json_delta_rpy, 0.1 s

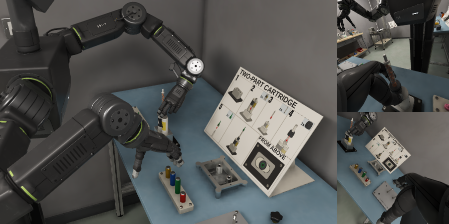R 371 -344 283, 0 0 -100, 91 42 0, 81, tips 13 -10 103, 18 89 104, 3 90 105, -11 90 102, -24 88 86. L 443 153 140, -41 21 -89, 46 89 0, 40, tips 12 -13 104, 20 -65 105, 5 -65 105, -8 -34 54, -18 -33 49. Camera 329 -943 772, 11 86 -50, 99 -12 0

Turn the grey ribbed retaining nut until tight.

{"left": {"position": {"x": 0.1, "y": 0.6, "z": 0.0}, "rotation": {"roll": 0.1, "pitch": 0.1, "yaw": 3.9}, "little": {"little_x": -0.2, "little_y": 0.2, "little_z": 0.9}}}
